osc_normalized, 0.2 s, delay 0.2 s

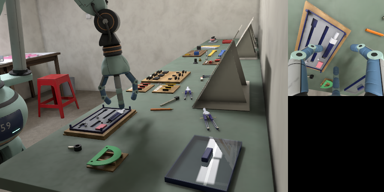R 430 173 69, 7 1 -100, 99 10 7, 81, tips 0 -46 145, 43 25 146, -43 25 146. Base. Camera 899 -492 316, -48 83 -28, 88 48 -7

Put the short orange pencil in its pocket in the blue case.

[0.025, 0.020, 0.000, 0.002, -0.039, -0.004, -0.25, 0.000, 0.000, 0.000, 0.000, 0.000, 0.000, 0.000, 0.000, 0.000, 0.000, 0.000, 0.000]
